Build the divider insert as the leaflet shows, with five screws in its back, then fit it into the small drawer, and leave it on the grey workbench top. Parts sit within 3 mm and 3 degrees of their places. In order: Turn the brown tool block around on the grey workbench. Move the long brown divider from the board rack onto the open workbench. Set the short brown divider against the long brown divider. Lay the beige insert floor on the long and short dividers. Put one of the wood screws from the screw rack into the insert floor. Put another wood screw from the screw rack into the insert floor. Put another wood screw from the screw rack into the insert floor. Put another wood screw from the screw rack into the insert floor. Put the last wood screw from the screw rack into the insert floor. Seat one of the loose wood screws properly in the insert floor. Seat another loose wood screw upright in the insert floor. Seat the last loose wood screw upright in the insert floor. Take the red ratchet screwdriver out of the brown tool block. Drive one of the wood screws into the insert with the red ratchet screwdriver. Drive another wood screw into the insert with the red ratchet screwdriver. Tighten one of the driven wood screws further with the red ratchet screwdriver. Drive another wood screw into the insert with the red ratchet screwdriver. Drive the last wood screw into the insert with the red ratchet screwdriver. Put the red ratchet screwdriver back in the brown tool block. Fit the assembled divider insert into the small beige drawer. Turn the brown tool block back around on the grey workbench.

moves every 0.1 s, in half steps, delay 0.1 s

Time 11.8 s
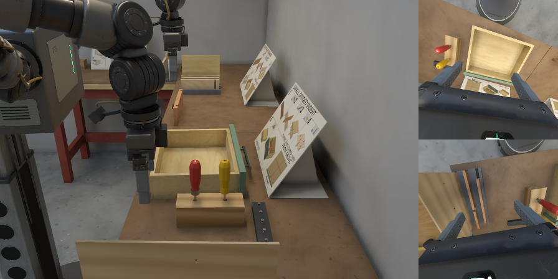C525 R467593399500600500491500600110e416501372 L471568513500600500491500600110e430479563

hold
R500494500 L500494500
R500482500e500482500 L500482500e500482500
R500468500e500468500 L500468500e500468500
R498466502e502464500 L498466500e502464502
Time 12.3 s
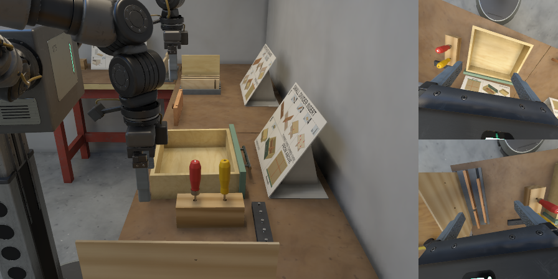C525 R468590399500600500491500600110e416500372 L471565513500600500491500600110e430478563

R498478502e502478500 L498478502e502476502
hold
hold
hold
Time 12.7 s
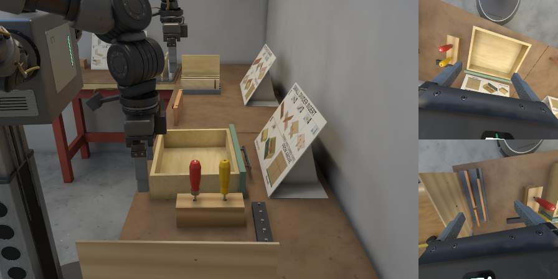C525 R467586399500600500491500600110e416495372 L471561513500600500491500600110e430472564

hold
R498498500
B500500499
B500500493
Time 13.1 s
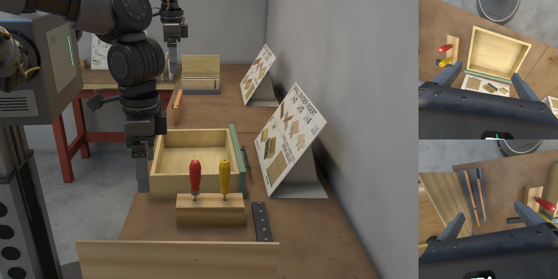C525 R467586399500600500491500600110e416495372 L471561513500600500491500600110e430472563

B500500481
L500500498 B500500467
R497500496 L497500494 B500500454
R495500495 B500500443
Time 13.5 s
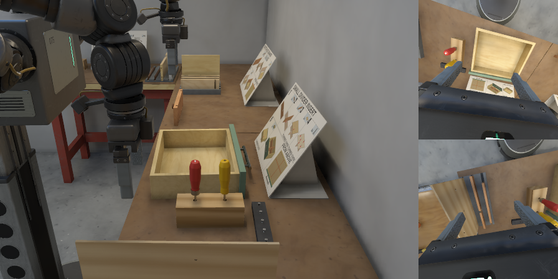C525 R460586392500600500498500600110e409495369 L471561506500600500498500600110e433472560

B500500434
B500500428
R498500500 L500498500 B500500424
B500500424
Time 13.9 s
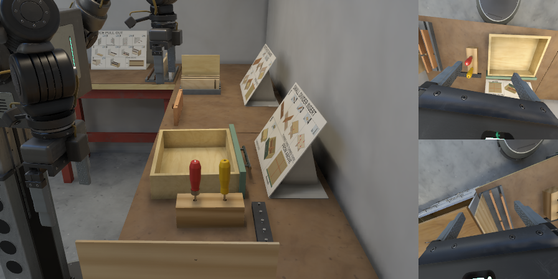C525 R434586374500600500518500598110e382495361 L468561482500600500517500598110e441472544

B500500425
L498500500 B500500431
B500500437
B500500446
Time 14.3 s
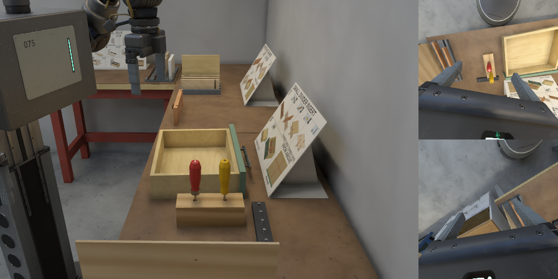C525 R404587360500600500538500592110e349496359 L460561459500600500538500593110e447472525

L503500504 B500500457
R503498504 L503500504 B500500471
R504498501 L503500504 B500500486
R506498503 L505500505 B505500496
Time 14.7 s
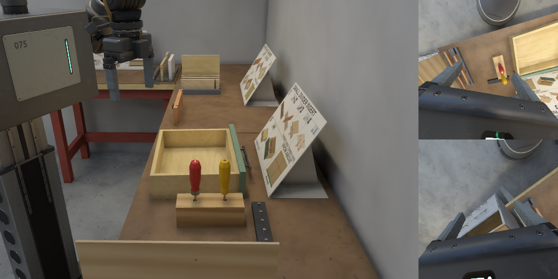C525 R387587356500600500548500588110e330496362 L453561448500600500548500588110e448472513

B518500500
B531500501
B535500501
B529500501
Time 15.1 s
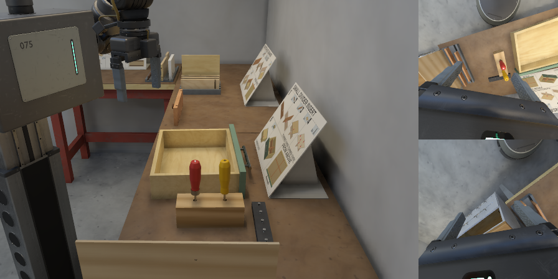C525 R394586352500600500549500587110e335495359 L461561445501600500548500587110e454472509

B515500501
B503500508
B499500521
R486492514 B499500537
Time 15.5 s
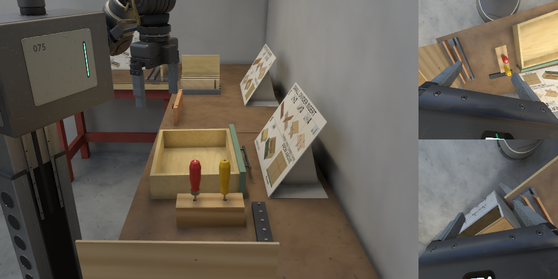C525 R403587348499600500547500588110e343495355 L469562441499600501547500588110e461472506

B499500550
R518506496 L518508498 B500500561
R518506496 B501500569
B501500573
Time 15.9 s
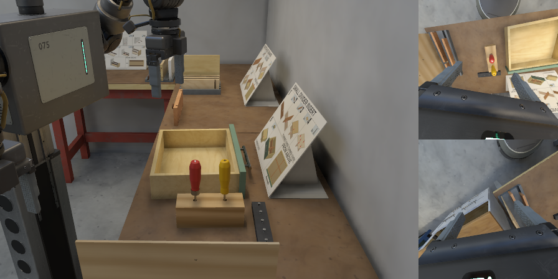C525 R431587358500600500530500595110e372495352 L477562461500600500530500595110e458472524

L493496507 B500500573
B499500569
B499500564
B500500555
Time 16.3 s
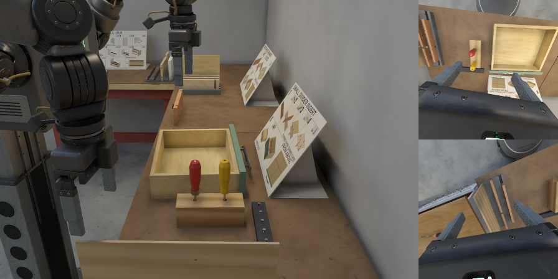C525 R457586374500600500510500600110e402495356 L482561485500600500510500600110e452472542

B500500542
R499502496 L499500496 B500500527
L495498497 B500500512
R492498497 L494496497
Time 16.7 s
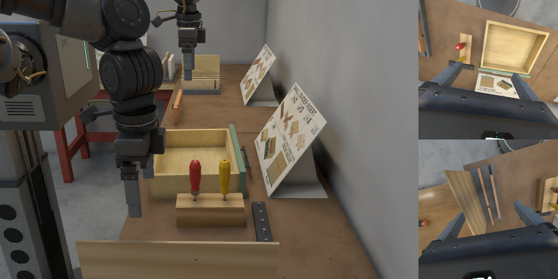C525 R469587382500600500501500600110e414495360 L484562495500600500501500600110e448472549

hold
hold
hold
hold
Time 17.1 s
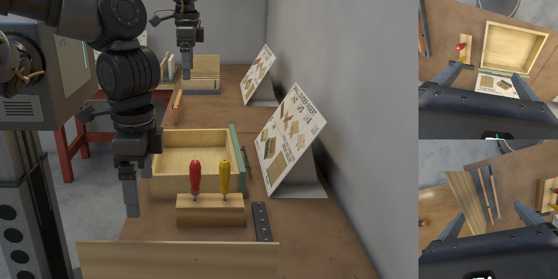C525 R468587381500600500501500600110e414495359 L483561494500600500501500600110e448472549

hold
hold
hold
hold
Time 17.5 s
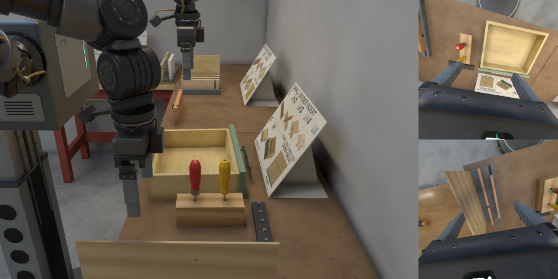C525 R468586382500600500501500600110e414495359 L483561495500600500501500600110e448472549

hold
R478494503512498498494
R454488506523498495500
R441486508529498494500e406550448
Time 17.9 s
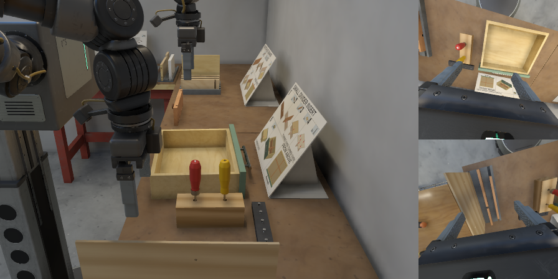C525 R466586382501600505500495600110e412496358 L484562495500600500501500600110e448472549

R441486508529496494500e410546460
R445488510530496496500e415546467
R449490513530496496500e418550473
R449488513530496496500e419542481
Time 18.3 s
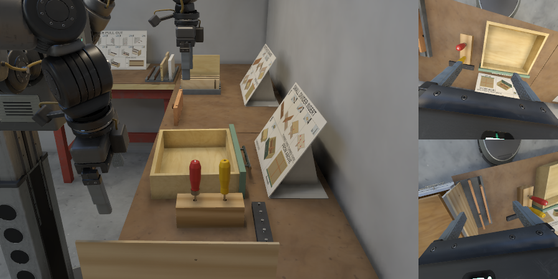C525 R453583384505596528497472596104e390509348 L483561494500600500501500600110e448472549

R447486511531496494500e416530491
R447486513531498494500e415524496
R452490517533500489500e412518504
R465496527534506481500
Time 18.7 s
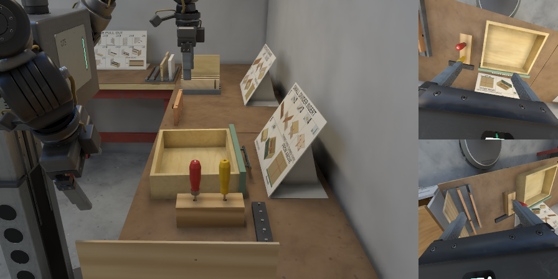C525 R444581386509589545494455589104e377514346 L483561494500600500501500600110e448472549

R481504535535514475500
R492510544538520468500
R498514547537522465500
R503518548536522467500
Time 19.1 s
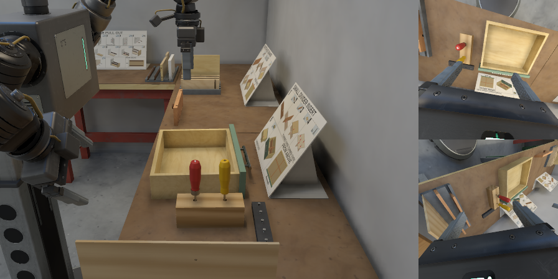C525 R441582394529572564491436576104e358518349 L483561495500600500501500600110e448473549

R507526550530518472500
R518546554515508490500
R526570559499496508500
R531594562485486524500
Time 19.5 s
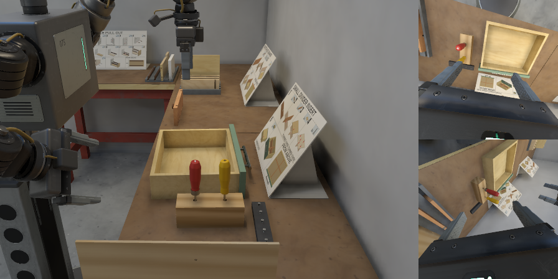C525 R443589404543556571488426566104e349525350 L483561494500600500501500600110e448473549

R533604562476480532500
R535608564470476534500
R537602562470476532500
R540592567467476521500
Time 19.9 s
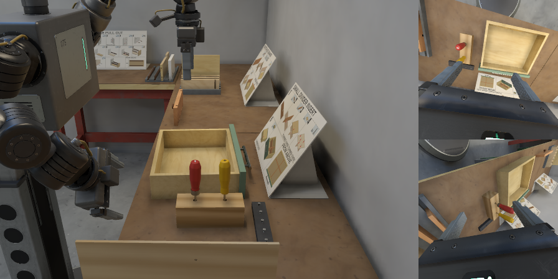C525 R449609417520573565492435575104e378537342 L483561494500600500501500600110e448472549

R542578573465478507500e678592530
R550566586462476487500e674580548
R557556591462476473500e669568567
R562552594461476465500e670562588
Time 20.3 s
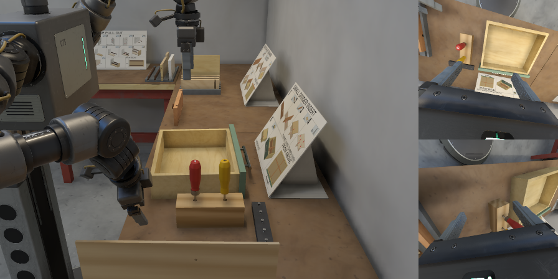C525 R459625432510587548480454587104e414556346 L483561494500600500501500600110e448472549

R565550592462476461500e665550610
R565546590462476461500e661528625
R558542585465478465500e648504635
R544528567472482472500e615486615
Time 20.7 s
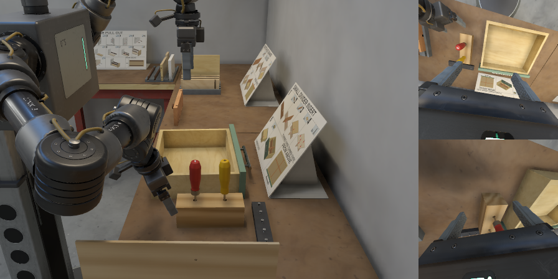C525 R471635450526592528457485589104e446566366 L483561494500600500501500600110e448472549

R529518547481488480500e577482586
R513510520e537484545
R505504505497498496500
hold
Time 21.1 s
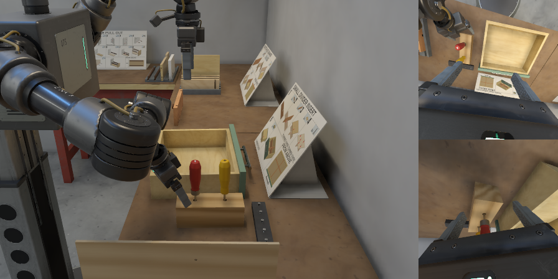C525 R477638458535591520450500587104e463563385 L483561495500600500501500600110e448472549

hold
hold
R505528507500514500500e513504520
R510554513500524500500e520518540
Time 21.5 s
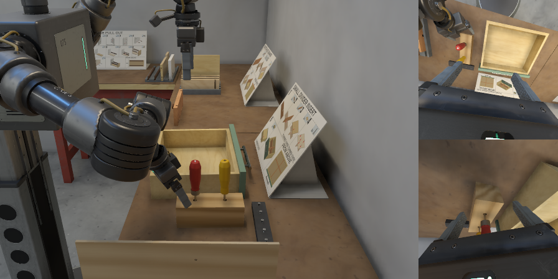C525 R477638458536591520450500587104e463563385 L483561494500600500501500600110e448472549

R512566512500526500500
R511560509500520500500
R508552503500512500500
R506542501
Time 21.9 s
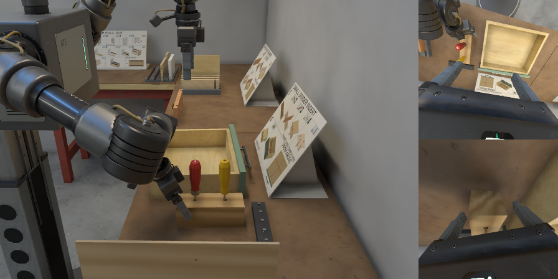C525 R479652460538591514466500594104e465571392 L483561495500600500501500600110e448472549

R504528501e485530494
R502516502500500500500e490522497
R500508502
hold
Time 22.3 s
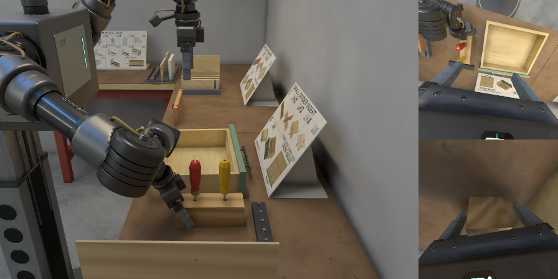C525 R480656460538591514466500594104e463575391 L483561494500600500501500600110e448472549

hold
R498498500500500500460
R498500500500500500460
R500500502500500500460
R500500502500500500460
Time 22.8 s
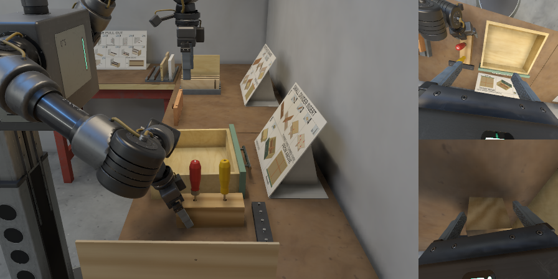C525 R480656460538591514466500594099e463576391 L483561494500600500501500600110e448472549

R500498502500500500460
R500498502500500500490
R500498502502498500490
R500500502502498500490
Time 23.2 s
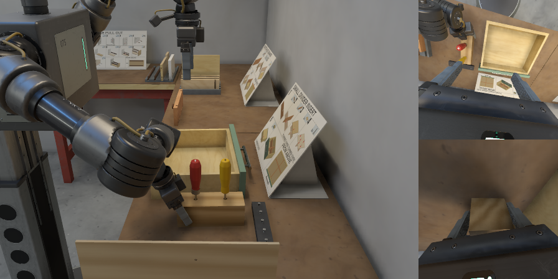C525 R480656460538591513467501594079e463576391 L483561494500600500501500600110e448472549

R500500502500498500490
hold
hold
hold
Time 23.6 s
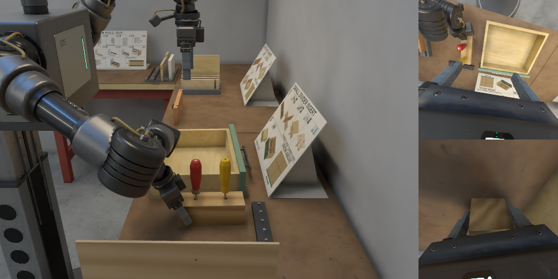C525 R480656460538591513467501594078e463576391 L483561494500600500501500600110e448472549

hold
R504498487500484502500
R510498472500468502500
R513498460502458502500
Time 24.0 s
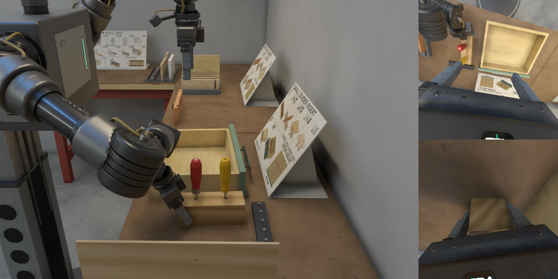C525 R480656460538591514464501593078e462576390 L483561495500600500501500600110e448472549

R512496458502458500500
R513498460502458500500
R515498464502460500500
R517500465502460500500
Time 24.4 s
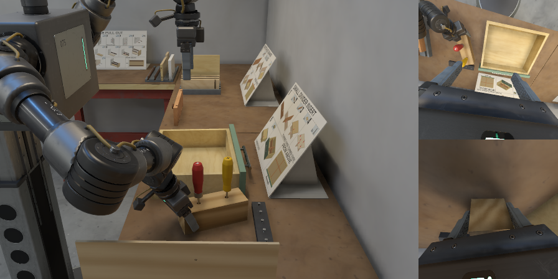C525 R483656451531592525436500577077e451573373 L483561494500600500501500600110e448472549

R519500465502460500500e475478467
R521500465502460500500e485474476
R521500465502460500500e489476481
R522500469502460500490e494484489
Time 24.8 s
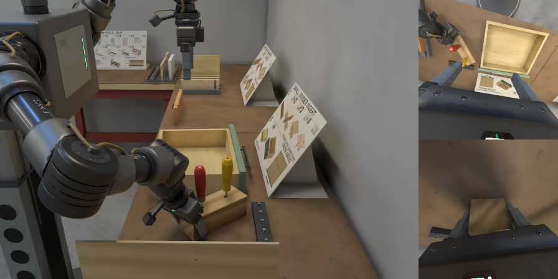C525 R487656445524591532420500560076e447569369 L483561495500600500501500600110e448472549

R522498471500460500500
R527500474500460500500
R527500476500460502500
R527502478500460502500
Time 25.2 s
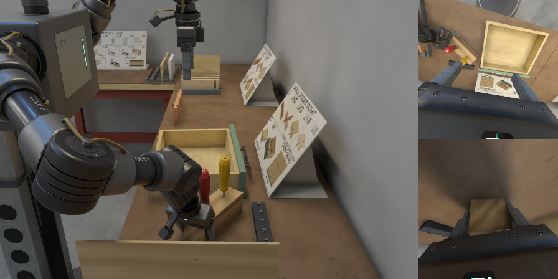C525 R491656439515591538406500535076e447566367 L483561494500600500501500600110e448473549

R527504476498460500500
R527502478498460500500
R529502480498460500500
R532502481498460500500
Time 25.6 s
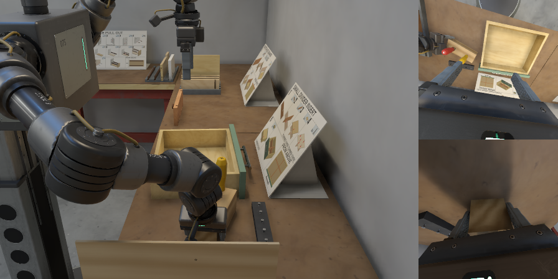C525 R497656434504591541400500508076e452564371 L483561494500600500501500600110e448472549

R532502481498460500500
R530502484496464501500
R524502487496470501500
R517502490498478500500
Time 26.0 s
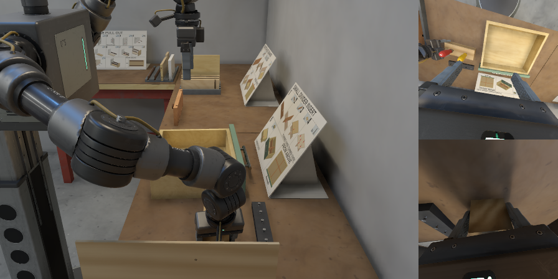C525 R503656431492591541402500481075e459562379 L483561494500600500501500600110e448473549

R511502492498486500500
R505500495
R502500498498498500527
hold
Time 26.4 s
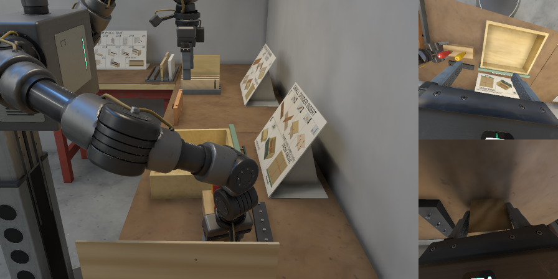C525 R505656429488591540405500470075e463561383 L483561494500600500501500600110e448473549

hold
hold
hold
hold
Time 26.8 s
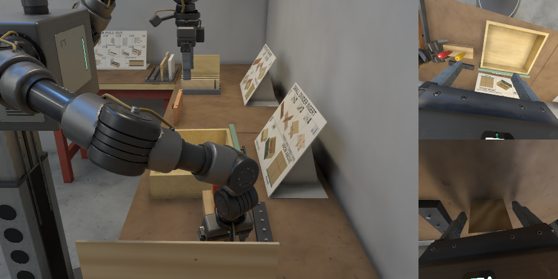C525 R505656429488591539405500470102e463560384 L483561494500600500501500600110e448473549

hold
hold
R502460488
R507420477e493442477
R512394470
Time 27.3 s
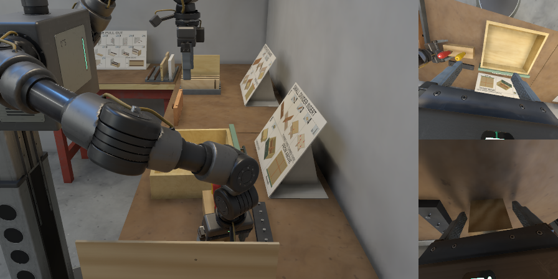C525 R505655428487591539405500470102e463559383 L483561494500600500501500600110e448473549

R508396473
R507398479
R504404483
R502426488
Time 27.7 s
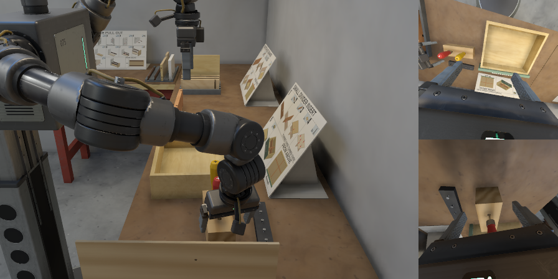C525 R507634423488591539405500470102e461546378 L483561494500600500501500600110e448472549

R501450490
R499474496
hold
hold
